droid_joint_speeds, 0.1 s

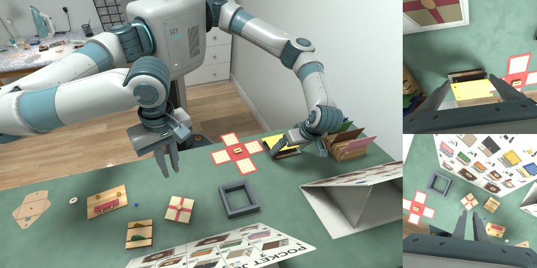R joints 95 67 -80 115 -83 103 60, 513 -408 260, 1 -2 -100, -21 -98 2, 18. L joints 79 6 -89 59 88 -103 23, 646 54 53, -31 18 -93, -50 -86 0, 119. Torso joints 705. Base. Camera 804 -549 707, -52 46 -72, 70 71 -4

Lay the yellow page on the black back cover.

[0.00, 0.00, 0.00, 0.00, 0.00, 0.00, 0.00, 0.86, -0.01, 0.00, 0.00, 0.00, 0.01, 0.00, 0.04, 0.10, 0.000, 0.000, 0.000, 0.00]
